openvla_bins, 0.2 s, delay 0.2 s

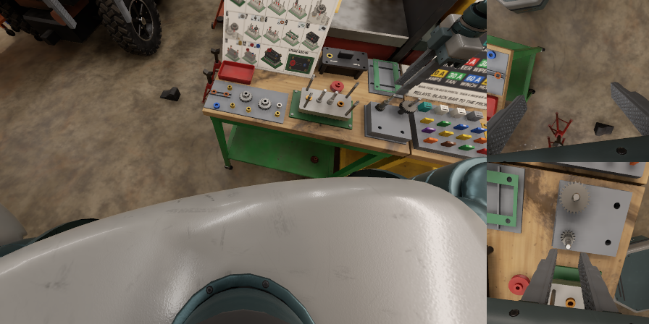R 524 -252 536, -1 36 93, -24 90 -35, 33. L -369 -367 413, 0 36 93, -98 16 -6, 128. Head -10 69. Camera 548, 0 -36 -93

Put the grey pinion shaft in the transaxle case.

128 129 129 128 128 128 66 128 128 128 128 128 128 255 128 128
